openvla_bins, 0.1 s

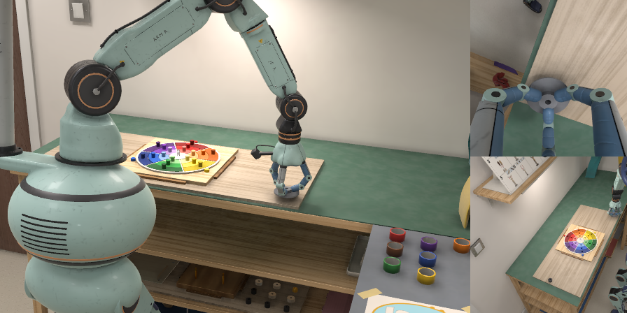R 142 97 1704, -2 93 37, 40 -33 85, 22, tips 0 -20 132, 17 9 132, -16 9 132. Base. Camera 734, 2 -93 -36

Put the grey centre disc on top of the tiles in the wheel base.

125 119 127 127 124 128 13 128 128 128 128 128 128 128 128 128 128 128 128
